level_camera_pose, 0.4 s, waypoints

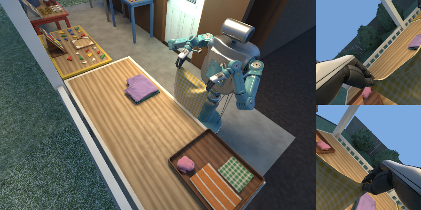R 199 801 1062, -20 96 -20, -67 -29 -68, 0, tips 14 39 125, 23 49 125, 4 48 125. L 384 801 819, -25 96 -14, 84 28 46, 0, tips 14 -40 125, 21 -49 125, 4 -49 126. Base. Camera 1970, 3 77 64, 100 -4 0
R550700515480596480433471432000t500500500i500500500m500500500 L596700455475596486584528546000t500500500i500500500m500500500 B500500500

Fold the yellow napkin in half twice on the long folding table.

R556706521482597482433474431000t503518494i497489496m501497498 L602706460477597487585526546000t502482494i499511495m501507496
